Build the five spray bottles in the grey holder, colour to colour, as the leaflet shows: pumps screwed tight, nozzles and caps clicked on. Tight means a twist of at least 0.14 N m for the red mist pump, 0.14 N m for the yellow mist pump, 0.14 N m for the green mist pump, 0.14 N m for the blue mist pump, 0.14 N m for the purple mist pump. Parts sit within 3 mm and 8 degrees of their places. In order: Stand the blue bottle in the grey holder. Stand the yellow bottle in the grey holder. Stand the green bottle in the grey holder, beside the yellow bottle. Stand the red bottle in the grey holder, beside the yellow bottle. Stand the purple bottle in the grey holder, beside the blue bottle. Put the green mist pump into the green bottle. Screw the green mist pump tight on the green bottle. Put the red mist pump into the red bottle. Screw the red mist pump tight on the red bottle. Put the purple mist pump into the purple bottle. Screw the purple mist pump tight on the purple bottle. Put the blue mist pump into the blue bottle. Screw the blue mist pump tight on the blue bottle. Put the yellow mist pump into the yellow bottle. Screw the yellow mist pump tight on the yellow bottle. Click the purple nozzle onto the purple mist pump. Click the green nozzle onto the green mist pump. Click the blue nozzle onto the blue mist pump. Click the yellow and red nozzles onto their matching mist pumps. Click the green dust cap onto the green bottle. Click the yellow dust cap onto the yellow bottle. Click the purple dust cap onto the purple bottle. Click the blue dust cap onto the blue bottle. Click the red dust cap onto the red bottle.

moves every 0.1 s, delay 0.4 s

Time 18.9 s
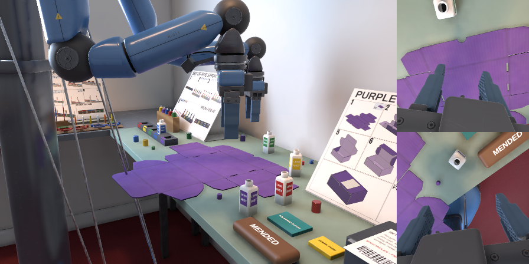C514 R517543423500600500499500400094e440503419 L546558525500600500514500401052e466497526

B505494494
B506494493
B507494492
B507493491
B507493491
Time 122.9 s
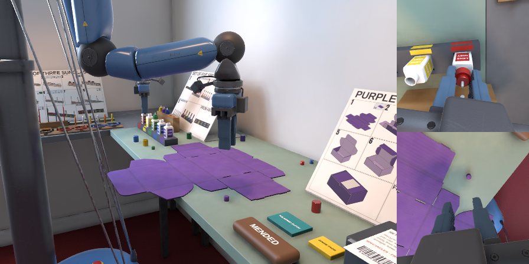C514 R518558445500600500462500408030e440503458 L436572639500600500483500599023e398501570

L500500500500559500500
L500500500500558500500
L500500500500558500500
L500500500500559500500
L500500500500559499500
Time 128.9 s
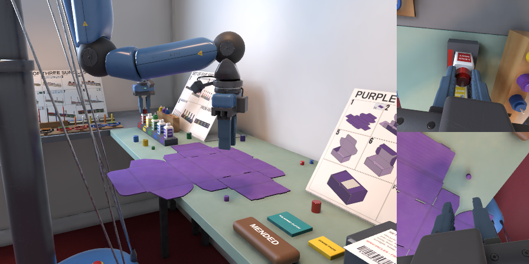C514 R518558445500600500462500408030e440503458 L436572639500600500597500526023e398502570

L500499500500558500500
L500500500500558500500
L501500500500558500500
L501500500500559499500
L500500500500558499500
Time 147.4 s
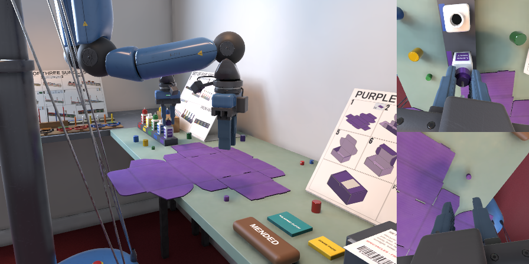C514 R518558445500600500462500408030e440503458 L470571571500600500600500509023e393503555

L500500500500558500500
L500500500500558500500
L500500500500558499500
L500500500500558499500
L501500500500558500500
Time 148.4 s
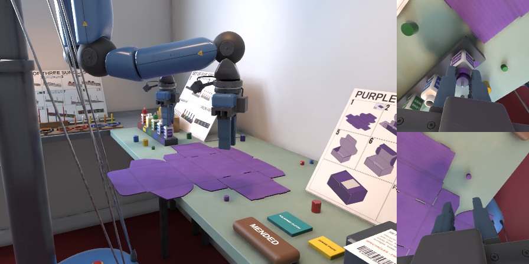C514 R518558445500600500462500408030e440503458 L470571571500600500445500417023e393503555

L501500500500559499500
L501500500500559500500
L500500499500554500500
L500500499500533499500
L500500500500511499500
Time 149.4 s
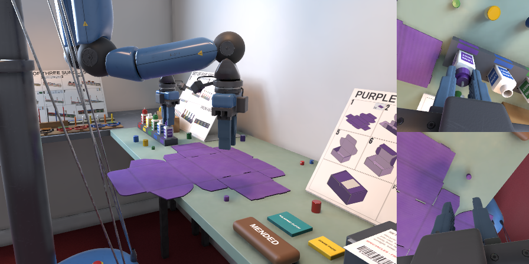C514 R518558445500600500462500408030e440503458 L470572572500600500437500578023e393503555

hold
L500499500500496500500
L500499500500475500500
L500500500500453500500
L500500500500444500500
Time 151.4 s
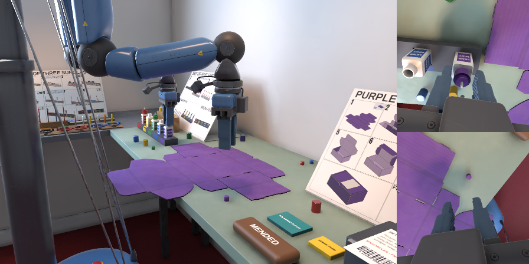C514 R518558445500600500462500408030e440503458 L470572571500600500547500412034e393503555

L500500500500441500500
L500500500500441500500
L500500500500442500500
L500500500500446500466
L500499500500467500500
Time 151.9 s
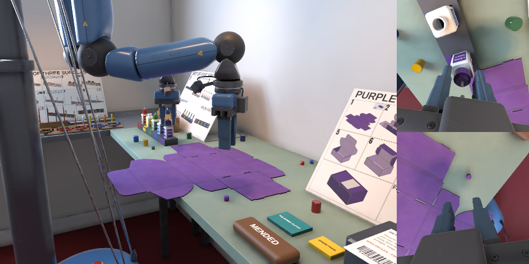C514 R518558445500600500462500408030e440503458 L470572571500600500600500504034e392503555

L500499500500489500500
L500500500
hold
hold
L500500500500504500500
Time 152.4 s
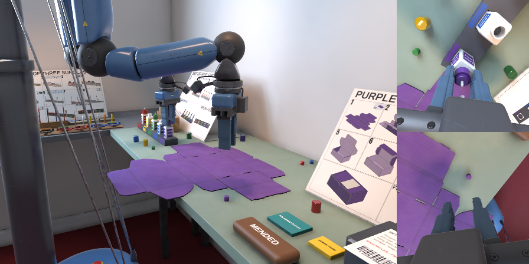C514 R518558445500600500462500408030e440503458 L470571571500600500562500579024e393503555

L500500500500525500500
L500500500500547500500
L500500500500556500500
L500500500500558500500
L500500500500558500500
L500500500500558500500
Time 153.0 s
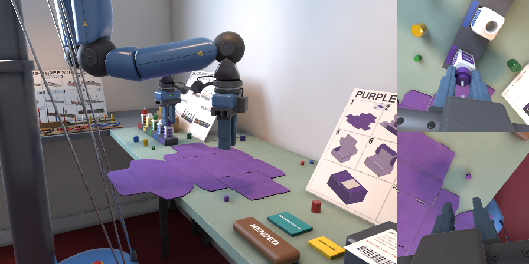C514 R518558445500600500462500408030e440503458 L470571571500600500580500559023e393503555

L500500501500559500500
L500500501500559500500
L500500500500558499500
L501500500500558499500
L501500500501558500500
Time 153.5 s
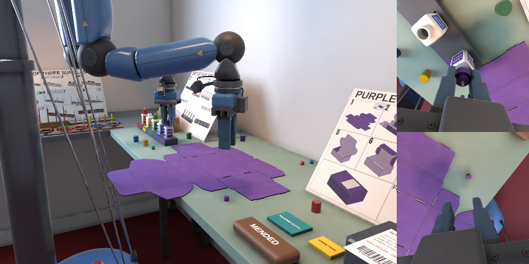C514 R518558445500600500462500408030e440503458 L470572571500600500589500454023e393503555

L501500500501558500500
L501500500500559499500
L501500500500559499500
L500500500500558499500
L500500500500558500500
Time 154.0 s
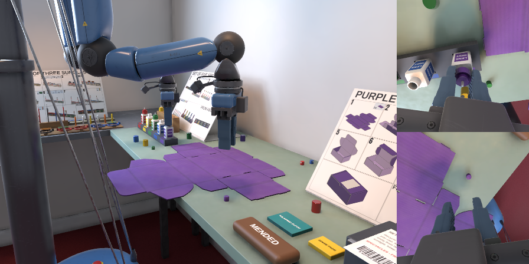C514 R518558445500600500462500408030e440503458 L470572571500600500497500400023e393503555

L500500500500558500500
L500500500500558499500
L500500500500559499500
L501500500500558500500
L501500500500558500500
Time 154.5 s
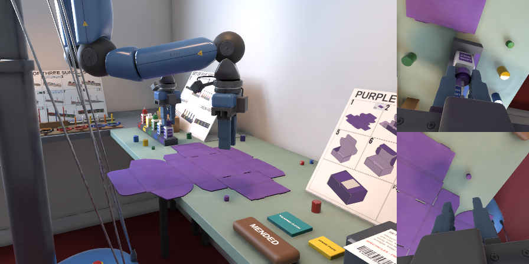C514 R518558445500600500462500408030e440503458 L470572572500600500409500459023e393503555

L500500500500554499500
L500500499500534499500
hold
hold
hold
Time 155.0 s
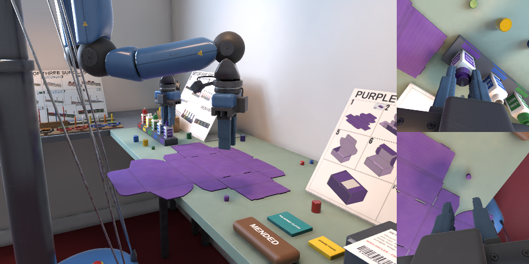C514 R518558445500600500462500408030e440503458 L470572572500600500423500564023e393503555

L500500500499500500515
L500500500499500500511
hold
hold
L500499500500487500500
L500499500500463500500
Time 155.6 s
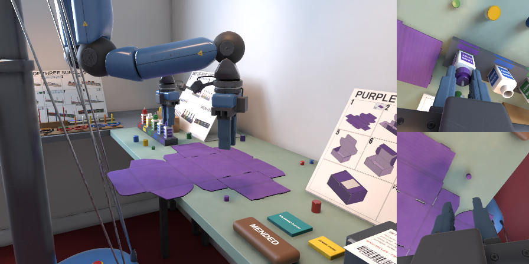C514 R518558445500600500462500408030e440503458 L470572572500600500437500578023e393503555

L500500500500447500500
L500500500500443500500
L500500500500442500500
L500500500500441500500
L499500500500441500500
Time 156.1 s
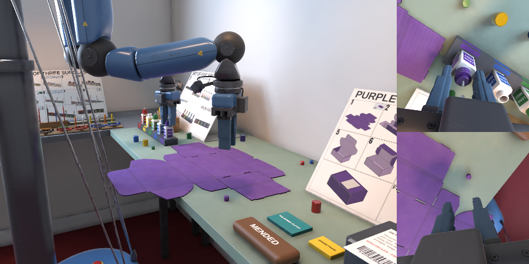C514 R518558445500600500462500408030e440503458 L470572571500600500419500558034e393503555

L499500500500442500500
L500500500500442500500
L500499500499442500500
L500499500499442500500
L500500500500442501500
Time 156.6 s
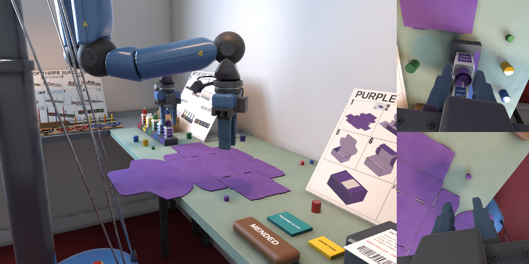C514 R518558445500600500462500408030e440503458 L470572572501600500412500452034e392503555

L500500500500442501500
L500500500500442500500
L500500500500442500500
L500500500500442500500
L500499500500442500500
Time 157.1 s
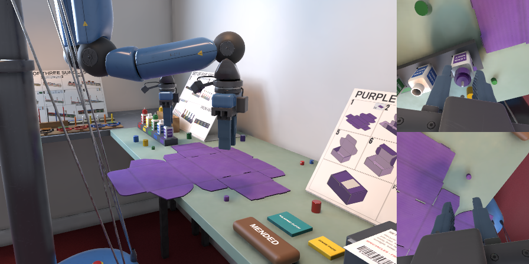C514 R518558445500600500462500408030e440503458 L470572572500600500505500400034e393503555

L500499500500442500500
L500500500500455499466
L500500500500479499500
hold
hold
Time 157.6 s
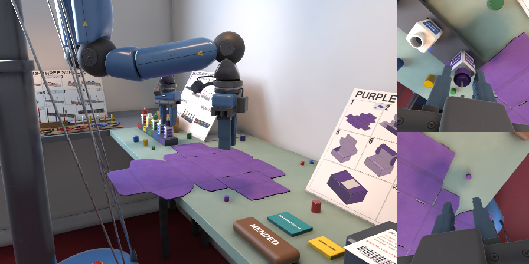C514 R518558445500600500462500408030e440503458 L470572572500600500592500460034e393503555

hold
hold
hold
hold
L500500500500513500500
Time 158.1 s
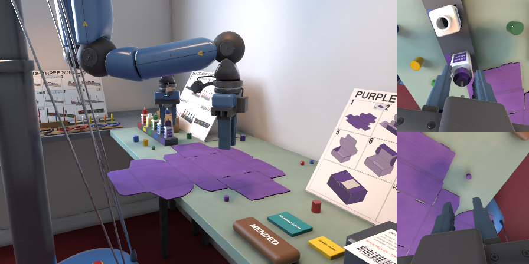C514 R518558445500600500462500408030e440503458 L470572572501600500600499500034e392503555

L500500500500537500500
L500500500500553500500
L500500500500557500500
L500500500500558500500
L500500500501558500500
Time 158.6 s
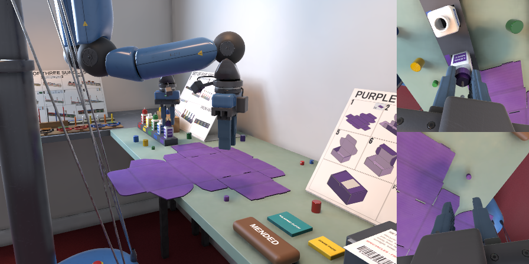C514 R518558445500600500462500408030e440503458 L470572572501600500600499492023e392503555

L500500500501558500500
L500500500501558500500
L500500500500559500500
L500500500500559500500
L500500501501558500500
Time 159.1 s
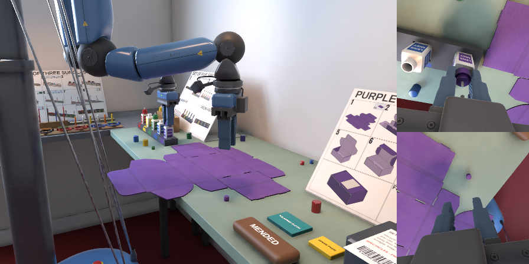C514 R518558445500600500462500408030e440503458 L470572571501600500541499409023e392503555

L500500500501558499500
L500500500500558499500
L501500501500559499500
L501500501500558499500
L501500500501555499500
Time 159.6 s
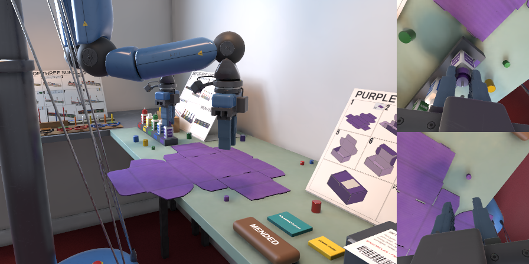C514 R518558445500600500462500408030e440503458 L470572571500600499435499424023e393503555

L501500500501550499500
L501500500500543499500
L501500500500534499500
L501500500500525499500
L500500500500517500500
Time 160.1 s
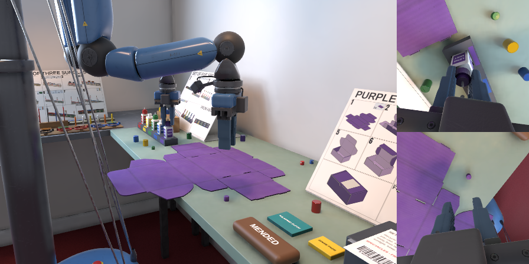C514 R518558445500600500462500408030e440503458 L470572571500600500403500523023e393503555

L500500499500511500500
L500500499500508500500
L500500500500505500500
L500500500499503500500
hold
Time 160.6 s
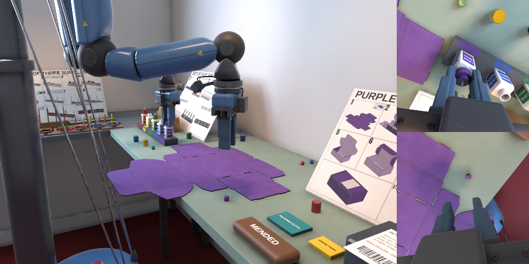C514 R518558445500600500462500408030e440503458 L470572572500600500431500572023e393503555

hold
L500500500500501500516
hold
hold
hold
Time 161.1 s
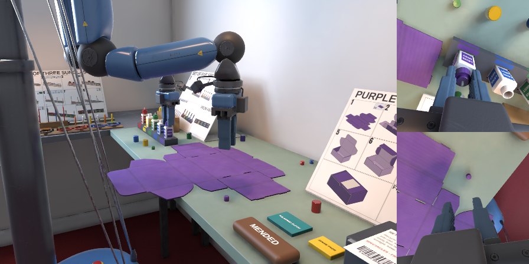C514 R518558445500600500462500408030e440503458 L470572572500600500436500577023e393503555

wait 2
L500496500
L499482502500499500500
L499469507500496500500
L497474525500488500500
L495485544500480500500
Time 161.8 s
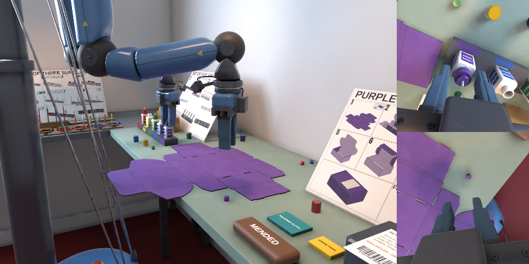C514 R518558445500600500462500408030e440503458 L470572572500600500437500578039e393503555

L494494553500473500500
L494498555500468500500
L494499555501465501500
L494500555501464501500
L494500554501464500500
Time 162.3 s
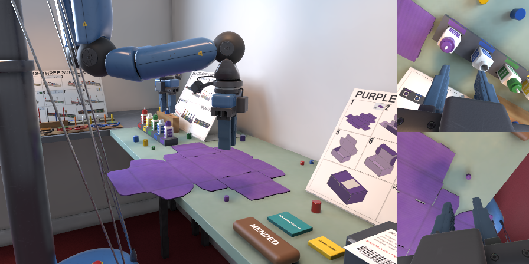C514 R518558445500600500462500408030e440503458 L469561585501600499421501561039e394503556

L494499554501464500500
L494500555500467500500
L494501554500470500500
L495504546501477501500
L496507536501484501500
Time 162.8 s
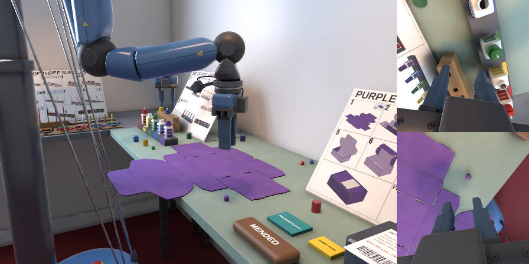C514 R518558445500600500462500408030e440503458 L465561615501600499400501499039e402502564

L498505520501491500500
L499501506
hold
hold
hold
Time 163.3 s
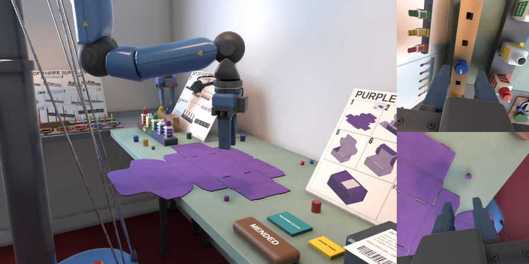C514 R518558445500600500462500408030e440503458 L463563640500600499410500455039e410497579

hold
L500513500
L500525500
L500524500
L500517500
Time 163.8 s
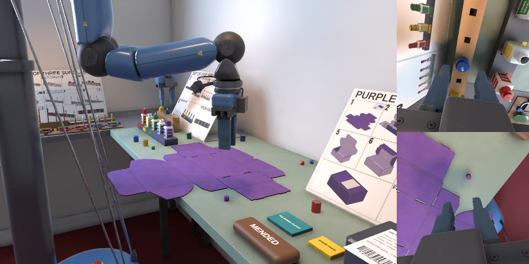C514 R518558445500600500462500408030e440503458 L463563640500600500411500455039e411497580

L500509500
hold
L500500500
L500500500500500500461
hold
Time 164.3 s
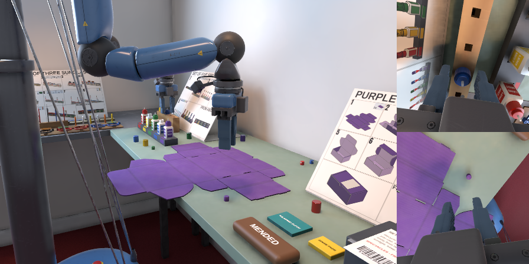C514 R518558445500600500462500408030e440503458 L463573640500600500411500455039e412496581

hold
hold
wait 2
L500497500
L500487500
L500476500
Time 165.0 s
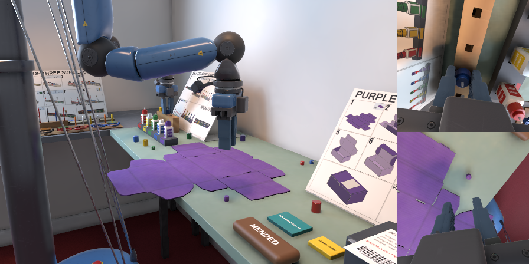C514 R518558445500600500462500408030e440503458 L463573640500600500411500455023e412496581

L500470500
L499468499
L499470499
L500474500
L500484500
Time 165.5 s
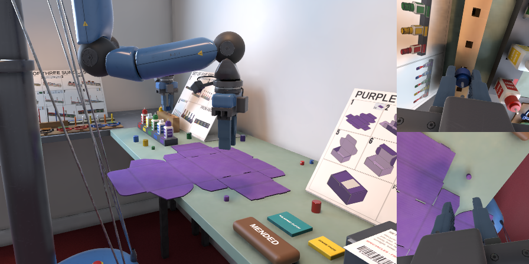C514 R518558445500600500462500408030e440503458 L463568640500600500411501455023e411497580

hold
hold
hold
L500494492500484500500
L500489483500468500500
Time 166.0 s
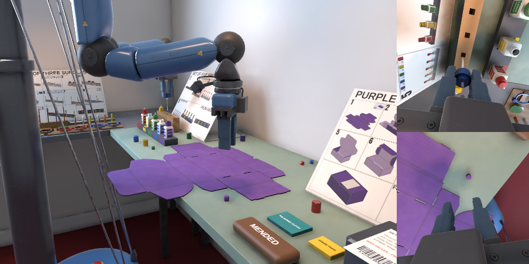C514 R518558445500600500462500408030e440503458 L463553640500600500411500455023e411497579

L499491478500459500500
L499495476499454500500
L499497477499453500500
L499498479500452500500
L500499481500452500500
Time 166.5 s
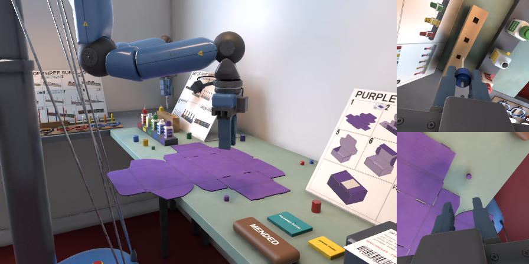C514 R518558445500600500462500408030e440503458 L463550635500600500430500429023e409498577

L500499482499452500500
L499499482499452500500
L499499482500451500500
L500499482500452500500
L499499483499452500500
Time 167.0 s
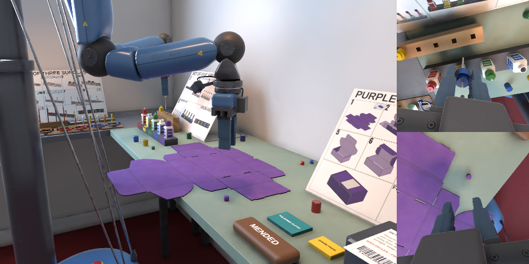C514 R518558445500600500462500408030e440503458 L463549623500600500514500401023e405501569

L499499483499452500500
L500499483500452500500
L500500483500452500500
L499499483500452500500
L499499481500451500500
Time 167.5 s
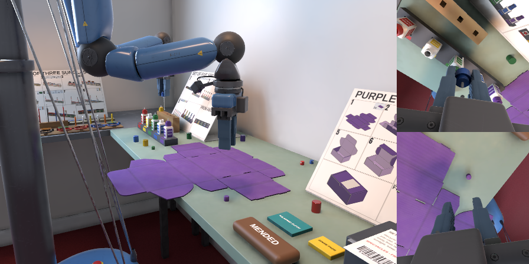C514 R518558445500600500462500408030e440503458 L462549614500600500588500452023e401502564

L500499481500451500500
L500499481500452499500
L499500480500452499500
L499500478499452500500
L499501477499453500500
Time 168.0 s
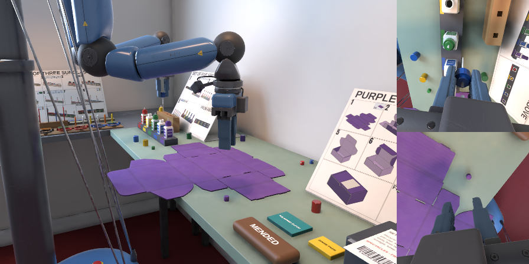C514 R518558445500600500462500408030e440503458 L462548603500600500591500542023e397503560

L500506480500458500500
L500509484500466500500
L500506491500480500500
hold
hold
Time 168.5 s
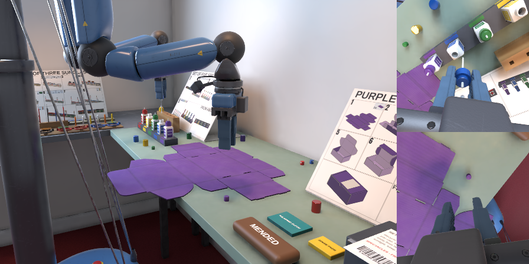C514 R518558445500600500462500408030e440503458 L461549592500600500523500597023e392503556

hold
L500513501
L501525501
L500528500
L500525500
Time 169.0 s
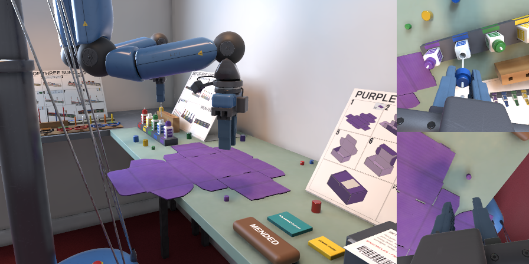C514 R518558445500600500462500408030e440503458 L462551588500600500498500600023e390503555

L500515500
hold
hold
L500511499
L500521498
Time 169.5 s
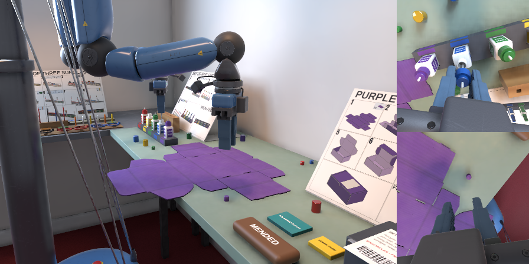C514 R518558445500600500462500408030e440503458 L462563589499600500498500600023e390503555

L500519499
L500511500
L500505500
hold
hold
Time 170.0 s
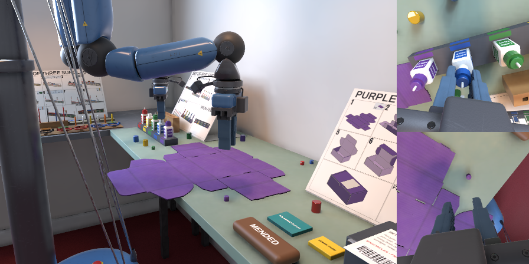C514 R518558445500600500462500408030e440503458 L462569588500600500499500600023e390503555

hold
L500501500500525500500
L500502500500550500500
L500502499500558500500
L500501499500559500500
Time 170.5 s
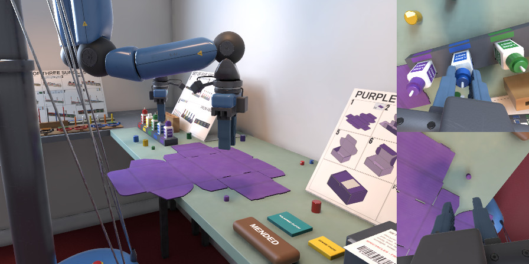C514 R518558445500600500462500408030e440503458 L462571588500600500498500600023e390503555

L500501500499559500500
L500502500499559500500
L499502499500559499500
L499501499500559499500
L499501500500559500500
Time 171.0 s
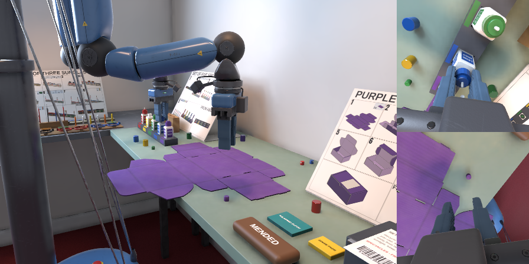C514 R518558445500600500462500408030e440503458 L462571588500600501579500561023e390503555

L500501500500559500500
L500501500500559500500
L500501500500558500500
L499501500500558500500
L499501500500559500500
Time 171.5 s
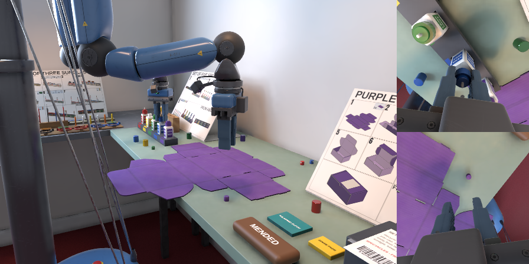C514 R518558445500600500462500408030e440503458 L462571588501600500589500455023e389503554

L500501500500559500500
L500501500500559500500
L500501500500559500500
L500500500500559500500
L500500500500559500500
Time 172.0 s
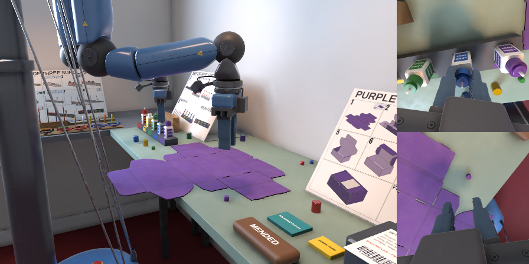C514 R518558445500600500462500408030e440503458 L462571588501600500498500400023e389503554

L500500500500558500500
L500500500500558500500
L501500500500558500500
L501500500500558499500
L500500500500554499500
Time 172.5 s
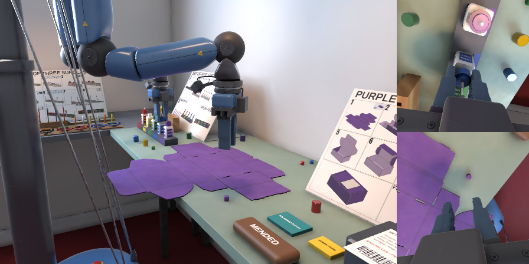C514 R518558445500600500462500408030e440503458 L462571589500600500409500459023e390503555

L500500500500534499500
hold
hold
L501499500500500500500
hold
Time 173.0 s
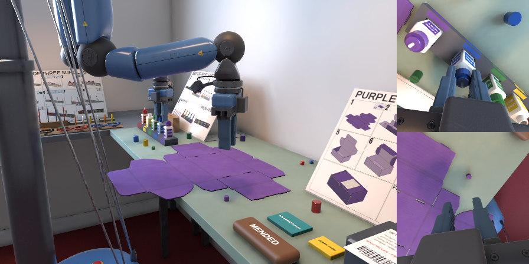C514 R518558445500600500462500408030e440503458 L462572589500600500418500558023e390503555

hold
L500500500500500500515
L500500500500500500511
hold
hold
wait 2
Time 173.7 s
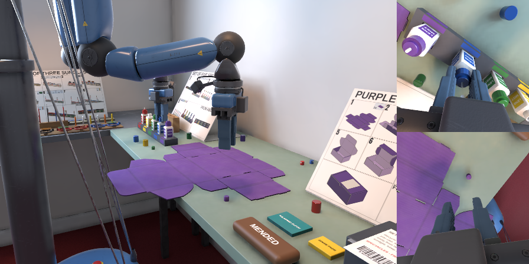C514 R518558445500600500462500408030e440503458 L462571589500600500421500561023e390503555

L500500500500487499500
L500500499500463500500
L499500499500447500500
L499500500500442500500
L500500500500442500500
